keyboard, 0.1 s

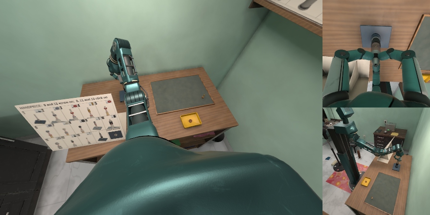R -251 515 515, 1 100 0, 97 -1 -24, 13, tips 0 -16 136, 12 7 136, -14 8 135. Base. Camera 1493, 0 86 52, 100 0 0

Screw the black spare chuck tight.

> e11 x13
